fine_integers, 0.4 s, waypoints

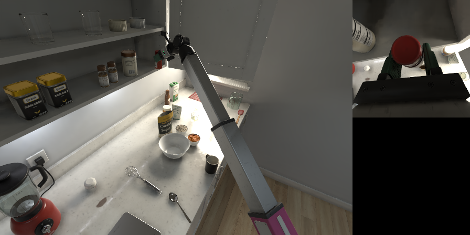R 986 -510 626, 81 -3 -58, -4 -100 0, 42. Camera 364 374 941, 40 -72 -57, -86 -51 4
98625,-50951,62629,27766,-618,14328,4243

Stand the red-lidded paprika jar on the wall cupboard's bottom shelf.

103860,-51025,62485,27745,-620,14360,3233
